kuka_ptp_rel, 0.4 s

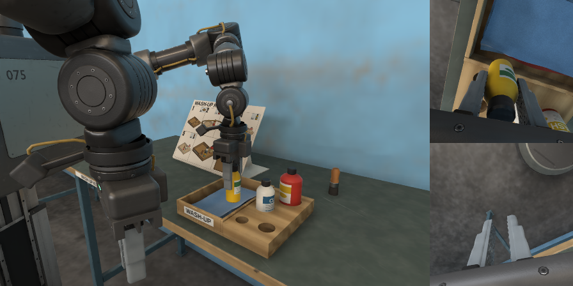R joints 118 30 -110 129 -70 15 142, 419 -199 177, 0 0 -100, -71 71 0, 18. L joints 109 26 -114 116 -69 9 158, 471 186 122, 0 0 -100, 34 94 0, 36. Torso joints 754. Base. Camera 584 -431 401, -24 93 -27, 97 25 -2

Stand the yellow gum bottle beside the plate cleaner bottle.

R: PTP_REL {A1 -0.02, A2 0.02, A3 -0.03, A4 -0.06, A5 0.00, A6 0.00, A7 -0.09}
L: PTP_REL {A1 -0.76, A2 -3.33, A3 0.54, A4 -4.75, A5 -0.13, A6 1.20, A7 -0.56}
L: GRIP(30.3)
